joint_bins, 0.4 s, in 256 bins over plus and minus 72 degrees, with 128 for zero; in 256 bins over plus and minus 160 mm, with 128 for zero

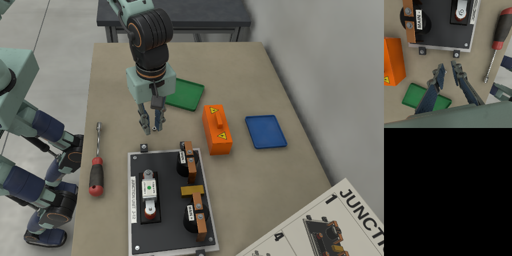R joints -33 47 -72 99 48 71 10, 506 -129 79, 0 0 -100, -88 -48 0, 21. Torso joints 296. Camera 555 -620 674, 7 63 -77, 100 0 9

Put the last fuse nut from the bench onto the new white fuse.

126 118 141 131 117 119 72 40 128
